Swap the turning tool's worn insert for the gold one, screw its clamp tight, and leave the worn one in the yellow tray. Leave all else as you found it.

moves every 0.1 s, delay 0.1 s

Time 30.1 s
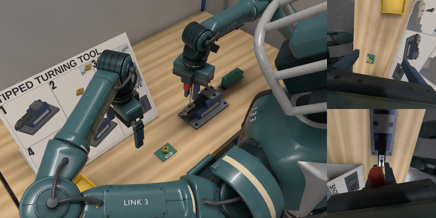C547 R523665416500600500594500467017e582613463 L477655373500600500432500573110e460610301

R498503500499445500500
R498503500499446500500
R499503500500446500500
R499503499500445500500
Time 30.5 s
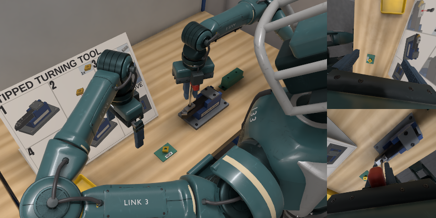C547 R523665417500600500589500546017e581617463 L477655373500600500432500573110e460610301

R499503499500445500500
R499503499500445500500e499506501
R500503499500445500500
R500502499500449500500
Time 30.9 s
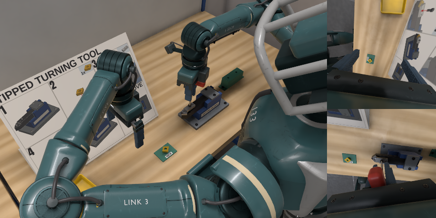C547 R522665416500600500536500593017e580619463 L477655373500600500432500573110e460610301

R500499500499471500500
R500496500499497500500
R500495500500524500500
R500497501500544500500
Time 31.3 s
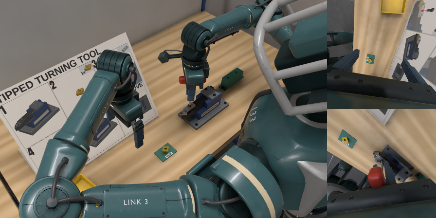C547 R522664416500600500499500600017e580619463 L477655373500600500432500573110e460610301

R500500501500552500500e503491500
R500500502500553500500
R500499501500553500500
R500500500500554500500
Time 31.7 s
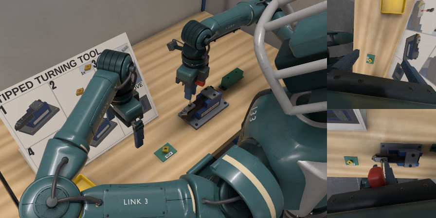C547 R522664417500600500570500572017e581616463 L477655373500600500432500573110e460610301

R500500500500554500500
R501500500500553500500e504489499
R501500501500553500500
R501499500500553500500
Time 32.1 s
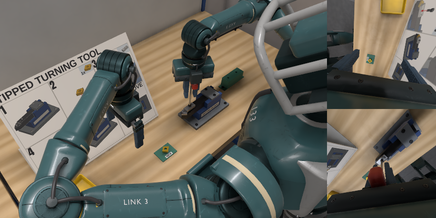C547 R523664417500600500600500499017e582612463 L477655373500600500432500573110e460610301

R501500500500553500500
R501500500500554500500
R500500499500554500500e503487497
R500500499500553500500
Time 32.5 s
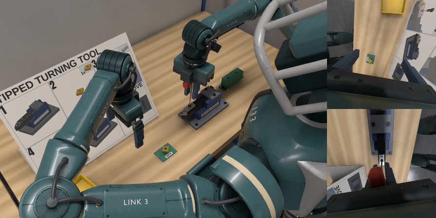C547 R523664417500600500575500434017e583609462 L477655373500600500432500573110e460610301

R501500499500553500500
R501500499500553500500
R500500499500554500500
R500500499500554500500e501486494
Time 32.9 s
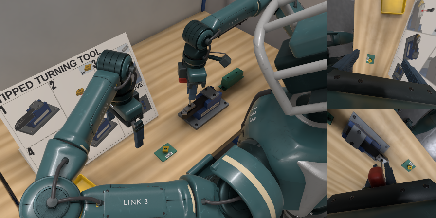C547 R523664416500600500504500400017e584604461 L477655373500600500432500573110e460610301

R500499499500553500500
R500499499500553500500
R499500500500554500500
R499500500500554500500
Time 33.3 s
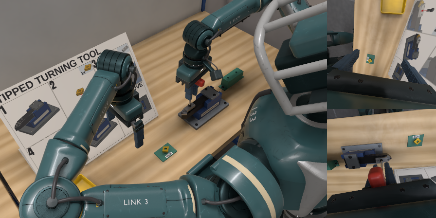C547 R523664416500600500423500436017e584597458 L477655373500600500432500573110e460610301

R499500499500553500500e501484491
R499500499500553500500
R499499500500554500500
R499499501500550500500
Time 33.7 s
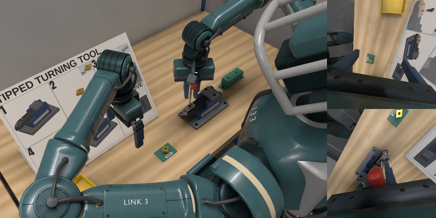C547 R522664416500600500401500513017e585591454 L477655373500600500432500573110e460610301

R500500500500531500500
R500500500
hold
hold
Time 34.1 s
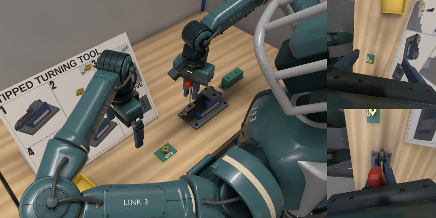C547 R522664416500600500412500548017e585589452 L477655373500600500432500573110e460610301

R500501500
R501503499
R501504499
R500505500500497500500
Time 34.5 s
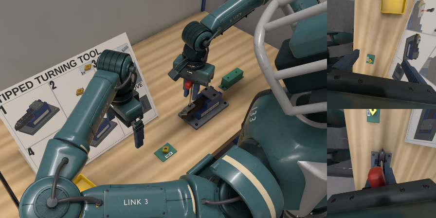C547 R523665416500600500412500548017e585589452 L477655373500600500432500573110e460610301

R500503500499478500500
R501503500499457500500
R501503500500447500500
R501503500500445500500
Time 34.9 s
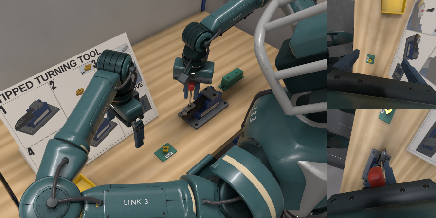C547 R523665416500600500400500507017e585592454 L477655373500600500432500573110e460610301

R501503501500445500500e499513507
R501502501499445500500
R500502501500446500500
R500502501500446500500
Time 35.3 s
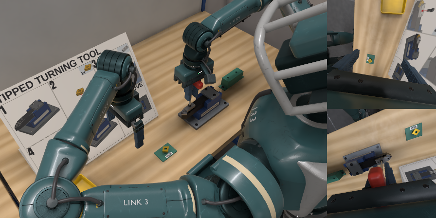C547 R523665416500600500427500432017e584598458 L477655373500600500432500573110e460610301

R500502501500445500500
R500502501500445500500
R500502501499445500500e499511504
R500502501499445500500
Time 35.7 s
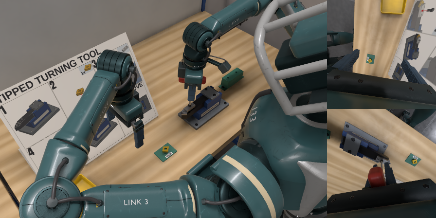C547 R523665416500600500500500400017e583604460 L477655373500600500432500573110e460610301

R499502501500445500500
R499502501500445500500
R499502500500446500500
R499502500500446500500
